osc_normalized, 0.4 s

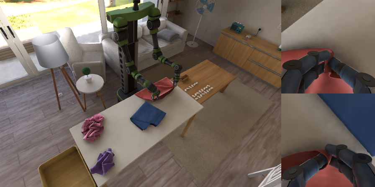R 632 -194 850, 0 0 -100, -35 -94 0, 0, tips 0 -3 145, 12 3 146, -12 5 147. L 609 161 851, 0 0 -100, 77 -64 0, 0, tips 0 7 146, 12 -5 146, -12 -5 148. Base. Camera 1320 -1034 2140, -49 45 -75, 62 78 5

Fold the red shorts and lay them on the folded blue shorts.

[-0.012, 0.000, 0.008, 0.000, -0.004, 0.000, 1.00, 0.000, 0.000, 0.000, 0.000, 0.000, 0.000, 0.000, 0.000, 0.000, -0.010, 0.000, 0.007, 0.000, -0.004, 0.000, 1.00, 0.000, 0.000, 0.000, 0.000, 0.000, 0.000, 0.000, 0.000, 0.000, 0.096, 0.012, 0.000]
